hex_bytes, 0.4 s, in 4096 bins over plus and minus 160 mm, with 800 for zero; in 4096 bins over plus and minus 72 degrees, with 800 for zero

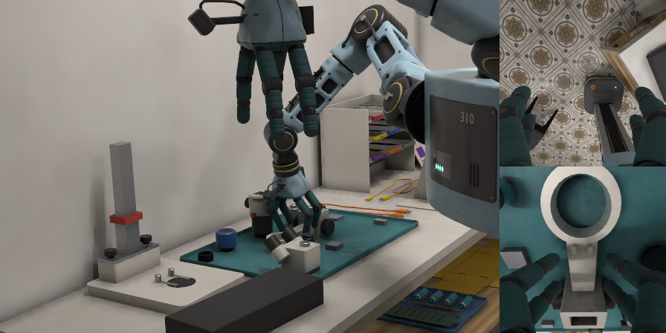R 85 518 1803, 15 97 19, -79 0 61, 50, tips 19 -33 131, 19 33 131, -19 33 131, -19 -33 131. L 22 137 914, 0 100 0, -28 0 96, 112, tips 19 66 131, 19 -66 131, -19 -66 131, -19 66 131. Base. Camera 567, -1 20 98, 100 5 0

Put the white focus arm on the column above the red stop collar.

81481186D8008008008EC8008008008008008008008008008008008008018067FF800800800000800800800800800800800800800800800800800800800
